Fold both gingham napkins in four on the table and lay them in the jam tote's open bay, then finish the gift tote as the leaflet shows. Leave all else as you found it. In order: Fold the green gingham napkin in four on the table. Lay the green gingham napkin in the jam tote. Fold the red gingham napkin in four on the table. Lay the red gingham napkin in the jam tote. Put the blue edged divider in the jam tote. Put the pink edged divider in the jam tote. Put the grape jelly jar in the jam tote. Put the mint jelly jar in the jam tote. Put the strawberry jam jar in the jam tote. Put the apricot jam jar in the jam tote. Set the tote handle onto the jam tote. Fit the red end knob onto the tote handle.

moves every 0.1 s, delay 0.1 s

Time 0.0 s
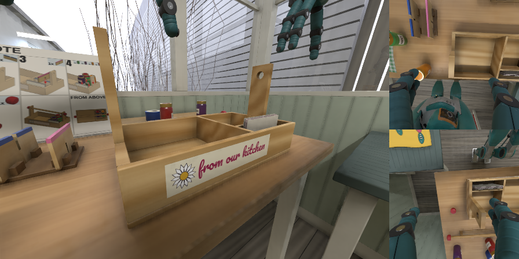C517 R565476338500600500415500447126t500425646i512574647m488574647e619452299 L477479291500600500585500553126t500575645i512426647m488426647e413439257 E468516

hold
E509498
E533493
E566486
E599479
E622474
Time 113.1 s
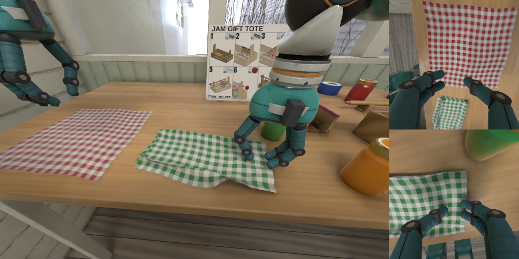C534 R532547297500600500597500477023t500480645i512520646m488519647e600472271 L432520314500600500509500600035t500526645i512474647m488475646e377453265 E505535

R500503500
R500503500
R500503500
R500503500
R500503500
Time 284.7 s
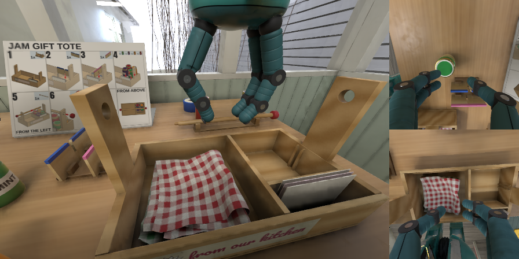C530 R512516293501600501599499516031t500475646i512524647m488524647e586462295 L416522295500600500491500600049t500533646i512468646m488468646e373460234 E490530

R502493526502500500500 L505500506500514500500t500495499i500504500m500504500
R504492530503500500500t500497500i500503500m500503500 L506500507500516500500t500499500i500502500m500502500
R506492531504500501500 L505500507500516500500t500497500i500502500m500502500
R507493530504500501500t500497500i500503500m500503500 L505500506500516500500t500501500i500500501m500500501
R507494529503500501500 L505500507500516500500t500497500i500503500m500503500
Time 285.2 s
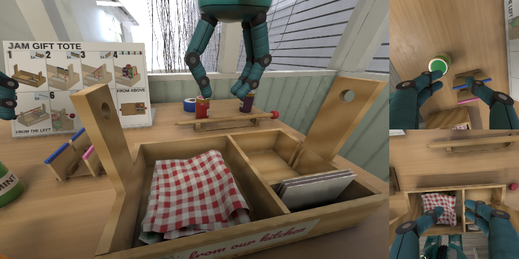C530 R514512308500600506599499515039t500471646i512527647m488528647e588461294 L418522299500600500519500598041t500529645i512471646m488471646e374461238 E490530

R508495530503500501500t500497500i500504500m500503500 L505500508500516500500t500500501i500501500m500501500
R509496530503500501500 L506500508500517500500t500496499i500503499m500503499
R510497530503500501500t500497500i500503500m500503500 L506500507500517500500t500499500i500501500m500501500
R511498530503500501500 L506500507500516500500t500496499i500503499m500503499
R511499529504501500500t500497500i500503500m500503500 L506500507500516500500t500499500i500502500m500502500
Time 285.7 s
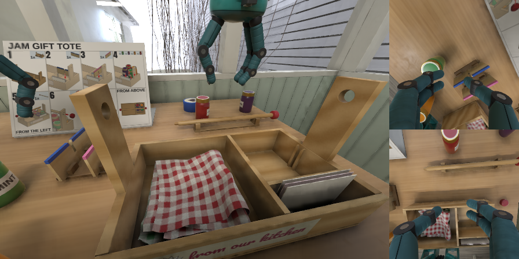C530 R519509325498599511599500515047t500468646i512532647m488531647e590460293 L422522303500600500548500588036t500527645i512473646m488473646e377463242 E490530

R512500529504501500500 L505500508500515500500t500496499i500503499m500503499
R513501530504502501500t500497500i500503500m500503500 L505501508500515500500t500500501i500501501m500501501
R515501530505502501500 L505502508500515500500t500497500i500502500m500502500
R517500530505502500500t500497500i500503500m500503500 L506504509500514500500t500500501i500501501
R519500530505503500500 L506505509501514500500i500501500m500501500
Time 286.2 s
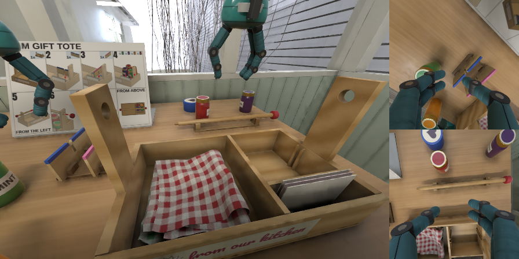C530 R527509341498598518599500513053t500464646i512535647m488535647e592461293 L425522307500600499571501570030t500523645i512476646m488476646e380464247 E490530

R521501530505503501500t500497500i500503500m500503500 L506506508501514500500t500499500
R522501530505503501500 L505507508500514500500t500499500i500501500m500501500
R523500530505503501500t500497500i500503500m500504500 L506508509500514500500m500499500
R524500529505503500500 L506509509500514500500t500496499i500503500m500502500
R525501528505502500500t500497500i500503500m500503500 L505509509500515500500t500499500i500501500m500499500
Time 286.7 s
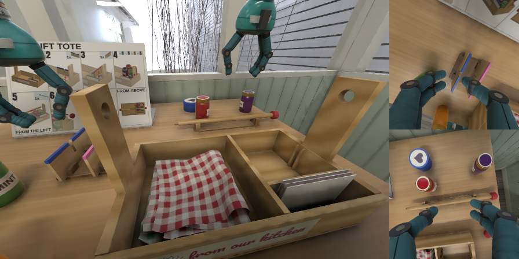C530 R539510358498596526600500507061t500460646i512538647m488539647e595461292 L428526312500600500587500549029t500523646i512477647m488477646e383467251 E490530

R526502529505502501500 L505509509500515500500t500497499i500502499m500503499
R526503529505503501500t500497500i500503500m500503500 L506510509500514500500t500501500i500501500m500502500
R525503527505503500500 L505510509500512500500t500498500i500502500
R522503524504502500500t500498500i500502500 L504509508500511500500t500501501i500501501m500501501
R518503519503501500500 L503507506500509500500t500497500i500502500m500501500
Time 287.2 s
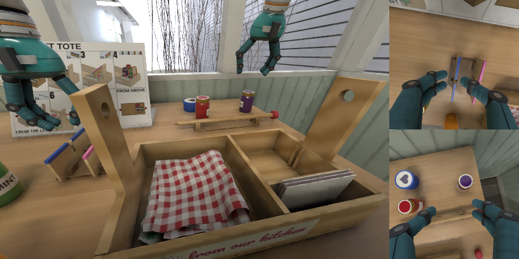C530 R553511373499594535600501503068t500457645i512542647m488542647e596463291 L431531317500600500597500524024t500520645i512480646m488479646e387470256 E490530

R514502513503501500500 L502505504501506500500t500501500i500500501m500501500
R508500506 L501502502501503500500i500499500
L501501501500501500500i500499500
R500500500
L500500500
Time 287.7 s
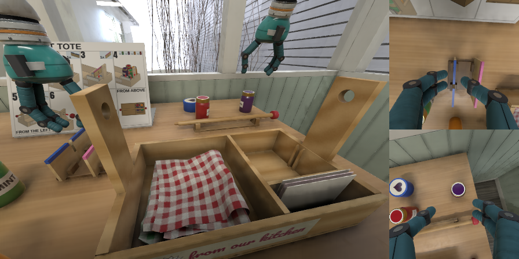C530 R558511378499593538600501502069t500456645i512542647m488543647e596464291 L432533318500600500599500516024t500521645i512480647m488480646e389471257 E490530

hold
hold
L499502500
L499504499
L500508499
L500511499
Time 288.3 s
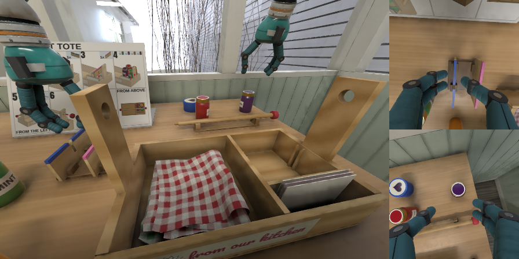C530 R558512378499593538600501502069t500456645i512542647m488543647e596464291 L432534318500600500599500517024t500521645i512480647m488480646e389472257 E490530

L500513500
L500513500
L500512499
L500511499
L500509500
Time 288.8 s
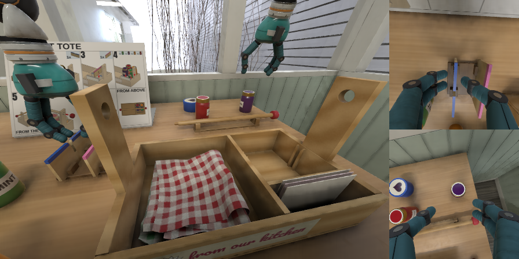C530 R558512378499593538600501502069t500456645i512542647m488543647e596464291 L431540318500600500599500517024t500521645i512480647m488480646e389475257 E490530

L500506500
L500503500
hold
hold
Lt500496500i500505500m500504500
hold
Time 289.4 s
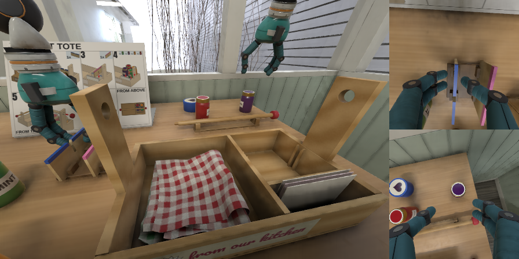C530 R558511378499593538600501502069t500456645i512542647m488543647e596464291 L432543318500600500599500517024t500521645i512480647m488480646e389476257 E490530

Lt500495500i500506500m500505500
Lt500495500i500506500m500505500
Lt500495500i500506500m500505500
Lt500495500i500506500m500505500
Lt500495500i500506500m500505500
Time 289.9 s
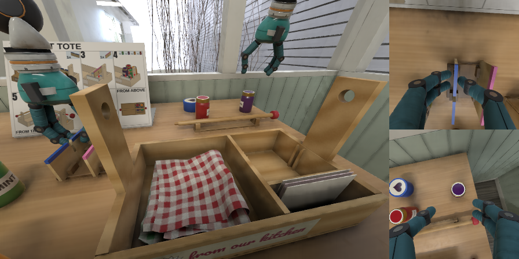C530 R558512378499593538600501502069t500456645i512542647m488543647e596464291 L432543318500600500599500517010t500514645i512488647m488487647e389476257 E490530

Lt500495500i500506499m500505500
Lt500501500i500501499m500505500
Lt500499500i500502499m500501500
Lt500490496i500508497m500506497
Lt500481491i500514494m500511494
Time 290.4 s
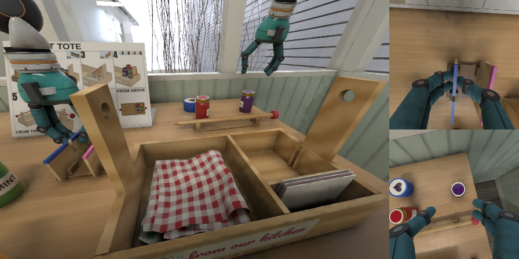C530 R558512378499593538600501502069t500456645i512542647m488543647e596464291 L432543318500600500599500517003t500512646i512492647m488492647e389476257 E490530

Lt500476486i500519491m500517491
Lt500478487
hold
hold
L500493500500500499500
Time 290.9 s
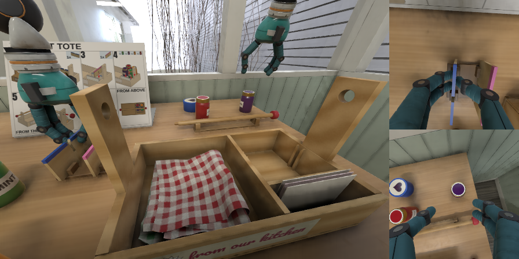C530 R558511378499593538600501502069t500456645i512542647m488543647e596464291 L431543318500600500599500517000t500509645i512493647m488493646e389476257 E490530

L500486500e498489499
L500479500
L503474500500499500500
L509468501500495500500
L515465501500492500500
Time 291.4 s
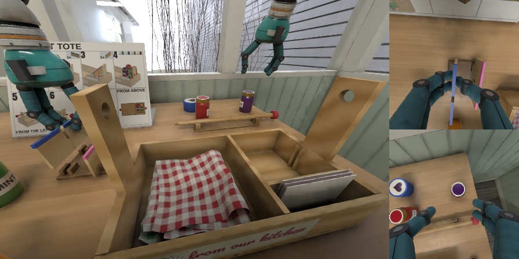C530 R558511378499593538600501502069t500456645i512542647m488543647e596464291 L432533318500600500598499518000t500509645i512493647m488493646e388471257 E490530

L520468502500491500500
L524474502499490500500
L526480503499487500500
L527485503500485500500
L529488502500484500500
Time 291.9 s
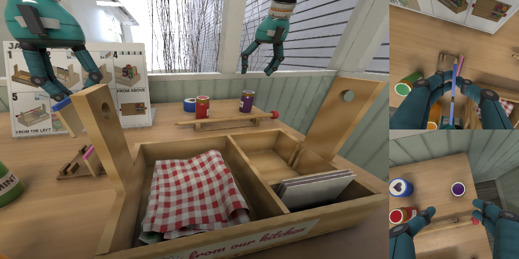C530 R558512378499593537600501502069t500456645i512542647m488543647e596464291 L445518319500600500592500538000t500509645i512493647m488493646e394465262 E490530

L532489501500484500500
L534490502500484500500
L534492502500484500500
L534494503500484499500
L534496503500484499500
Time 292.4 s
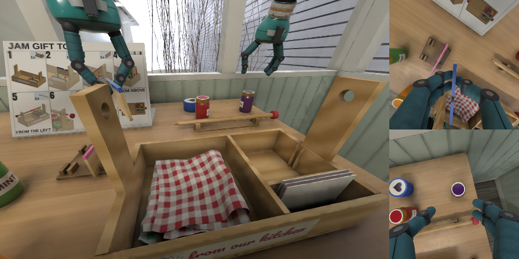C530 R558512378499593538600501502069t500456645i512542647m488543647e596464291 L462513319500600500576500564000t500509645i512493647m488493646e405462269 E490530

L533497501500484500500
L533498499500484500500
L533499499500484500500
L533499499500484500500
L533499497500484500500
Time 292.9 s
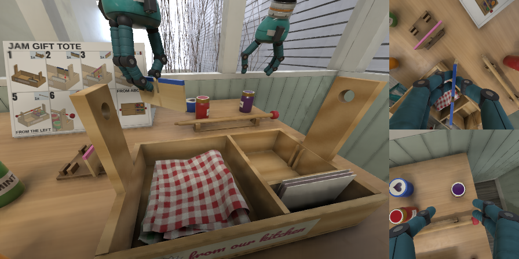C530 R558512378499593538600501502069t500456645i512542647m488543647e596464291 L481512319500600500553500584000t500509645i512493647m488493646e419461275 E490530

L534499495500484500500
L534499494500484499500
L533499494500484499500
L532499492500484500500
L532500490500484500500
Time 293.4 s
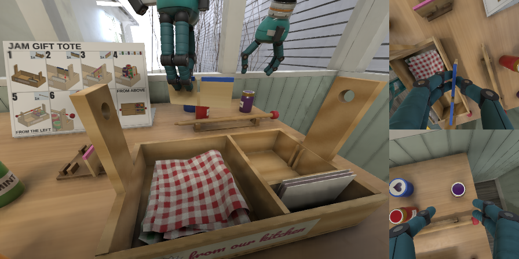C530 R558512378499593538600501502069t500456645i512542647m488543647e596464291 L499511316501600500525500597000t500509645i512493647m488493646e433460279 E490530

L532500488500485500500
L532501486500486500500
L532503482500488499500
L533506479500489499500
L532510477500490500500
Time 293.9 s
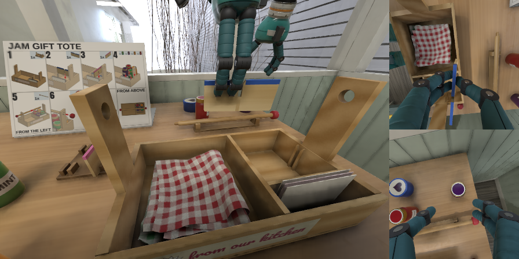C530 R558512378499593538600501502069t500456645i512542647m488543647e596464291 L517512308501600500499500600000t500509645i512493647m488493646e446459280 E490530

L530512477500490500500
L523513483500492500500
L517514489500495500500
L511516494500497499500
L507515497
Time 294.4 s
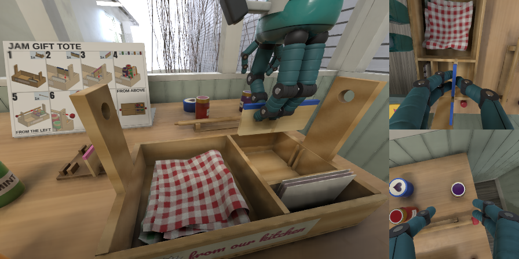C530 R558512378499593538600501502069t500456645i512542647m488543647e596464291 L529519298501600500485500599000t500509645i512493647m488493646e456462279 E490530

L503509499500500500500
L501503500
hold
hold
L500501500499500500500
L501502501
